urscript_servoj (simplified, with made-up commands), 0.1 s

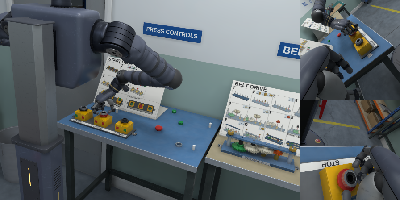R joints 52 30 -88 99 91 -65 -74, 327 -27 60, 0 0 -100, -70 71 0, 30, tips 16 16 107, 16 78 107, 6 43 74, -10 40 66, -21 40 59. L joints 32 72 -48 86 129 -81 -102, 398 359 171, -5 -25 -97, 16 95 -26, 19, tips 15 -23 125, 15 -70 125, 6 -43 74, -10 -41 66, -22 -39 59. Torso joints 789. Camera -843 -676 700, 88 30 -38, 36 -93 8
right: servoj([0.9084, 0.5258, -1.5409, 1.7309, 1.5795, -1.1263, -1.2956])
right: rq_move(176)
right: set_thumb([0.016, 0.016, 0.107])
right: set_index([0.016, 0.078, 0.107])
right: set_middle([0.006, 0.043, 0.074])
right: set_ring([-0.010, 0.040, 0.066])
right: set_little([-0.021, 0.040, 0.059])
left: servoj([0.5568, 1.2623, -0.8374, 1.4990, 2.2437, -1.4134, -1.7860])
left: rq_move(204)
left: set_thumb([0.015, -0.023, 0.125])
left: set_index([0.015, -0.070, 0.125])
left: set_middle([0.006, -0.043, 0.074])
left: set_ring([-0.010, -0.041, 0.066])
left: set_little([-0.022, -0.039, 0.059])
set_torso([0.789])

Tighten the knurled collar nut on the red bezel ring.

right: servoj([0.9437, 0.4484, -1.5644, 1.6553, 1.6350, -1.2651, -1.5064])
right: rq_move(175)
right: set_index([0.017, 0.078, 0.108])
right: set_middle([0.006, 0.044, 0.074])
right: set_ring([-0.010, 0.040, 0.065])
left: set_ring([-0.010, -0.040, 0.065])
left: set_little([-0.021, -0.039, 0.059])
